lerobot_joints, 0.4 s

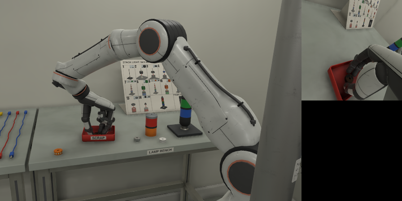R joints -17 40 75 -64 88 85, 726 62 26, 0 0 -100, 19 -98 0, 31, tips 21 40 177, 34 92 178, 9 93 178, -14 61 80, -32 59 72. Torso joints 389. Camera -215 487 461, 77 -57 -28, -58 -81 4
{"j1.pos": -17.0, "j2.pos": 40.0, "j3.pos": 75.0, "j4.pos": -64.4, "j5.pos": 87.7, "j6.pos": 84.9, "grip.pos": 23, "thumb_x.pos": 21.0, "thumb_y.pos": 40.2, "thumb_z.pos": 176.7, "index_x.pos": 33.6, "index_y.pos": 91.5, "index_z.pos": 178.4, "middle_x.pos": 8.6, "middle_y.pos": 92.8, "middle_z.pos": 177.8, "ring_x.pos": -14.0, "ring_y.pos": 60.5, "ring_z.pos": 79.7, "little_x.pos": -31.5, "little_y.pos": 59.2, "little_z.pos": 72.2, "t1.pos": 388.9}

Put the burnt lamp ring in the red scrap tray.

{"j1.pos": -17.1, "j2.pos": 38.9, "j3.pos": 74.1, "j4.pos": -64.9, "j5.pos": 89.7, "j6.pos": 82.9, "grip.pos": 24, "thumb_x.pos": 21.0, "thumb_y.pos": 37.8, "thumb_z.pos": 176.7, "index_x.pos": 33.6, "index_y.pos": 93.7, "index_z.pos": 178.4, "middle_x.pos": 8.6, "middle_y.pos": 92.6, "middle_z.pos": 177.7, "ring_x.pos": -14.1, "ring_y.pos": 60.1, "ring_z.pos": 80.7, "little_x.pos": -30.7, "little_y.pos": 58.2, "little_z.pos": 74.7, "t1.pos": 389.0}
